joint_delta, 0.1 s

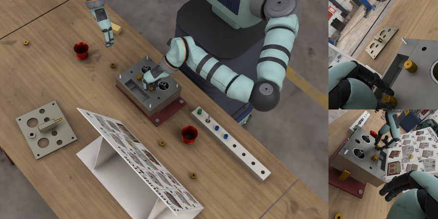R joints 57 66 -38 111 116 -79 4, 475 -173 966, -1 1 -100, 36 93 0, 54, tips 13 6 105, 18 73 105, 3 72 105. L joints 78 51 -70 121 72 -89 99, 477 63 917, 0 0 -100, -95 31 0, 2, tips 8 -29 105, 19 -48 106, 6 -38 58. Torso joints 222. Base. Camera 1048 630 2143, -38 -33 -86, -73 68 6

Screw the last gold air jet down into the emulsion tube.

R501499500499500500500501t500500500i500500500m500500500 L499500500498499502498498t495498499i504501499m500500499 B500500500
